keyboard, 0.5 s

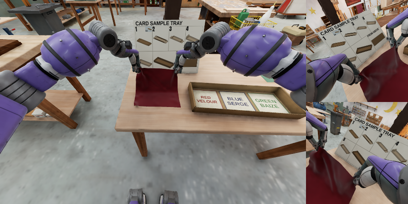R 121 318 457, -21 98 -5, -22 0 98, 0, tips 15 45 124, 22 53 126, 4 47 125, -13 47 122. L -80 318 465, 20 98 -7, -30 0 -95, 0, tips 16 -46 124, 22 -54 127, 6 -43 123, -12 -47 122. Base. Camera 1274, 0 79 62, 100 0 0

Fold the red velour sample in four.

R> f1 w1 L> f1 w1
